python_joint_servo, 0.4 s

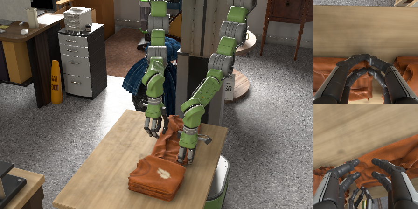R joints -16 4 29 68 144 119 -5, 521 -52 79, 5 10 -99, -95 32 -2, 28, tips 18 -22 147, 18 22 147, -18 22 147, -18 -22 147. L joints -9 29 10 45 34 -100 -141, 594 103 24, 0 -5 -100, 100 0 0, 0, tips 19 3 147, 18 -6 148, -18 -4 145, -18 11 147. Torso joints 791. Base. Camera 1822 387 1024, -82 -28 -50, -33 94 1
right.servo_j([-0.278, 0.075, 0.506, 1.178, 2.519, 2.069, -0.091])
right.gripper.move(0.028)
right.move_thumb(0.018, -0.022, 0.147)
right.move_index(0.018, 0.022, 0.147)
right.move_middle(-0.018, 0.022, 0.147)
right.move_ring(-0.018, -0.022, 0.147)
left.servo_j([-0.157, 0.514, 0.174, 0.782, 0.591, -1.751, -2.454])
left.gripper.move(0.000)
left.move_thumb(0.019, 0.003, 0.147)
left.move_index(0.018, -0.006, 0.148)
left.move_middle(-0.018, -0.004, 0.145)
left.move_ring(-0.018, 0.011, 0.147)
torso.move(0.791)
base.move(0.000, 0.000, 0.000)

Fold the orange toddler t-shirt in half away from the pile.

right.servo_j([-0.240, 0.280, 0.415, 0.970, 2.558, 1.970, -0.269])
right.move_index(0.018, 0.021, 0.147)
left.servo_j([-0.157, 0.513, 0.174, 0.782, 0.591, -1.752, -2.453])
left.move_thumb(0.019, -0.026, 0.128)
left.move_index(0.018, 0.034, 0.119)
left.move_middle(-0.018, 0.031, 0.121)
left.move_ring(-0.018, -0.027, 0.122)
